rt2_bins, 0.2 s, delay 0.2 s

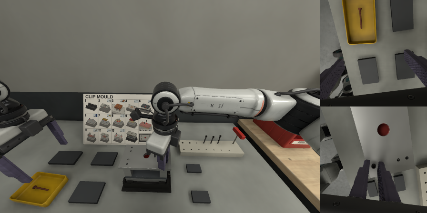R 383 -15 158, 0 0 -100, 91 -41 0, 18. L 395 397 177, 0 0 -100, 100 -4 0, 128. Base. Camera 160 -1 527, 86 -1 -51, -1 -100 0

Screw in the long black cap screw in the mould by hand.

0 128 128 128 128 128 128 255 128 128 128 128 128 128 0 128 128 128
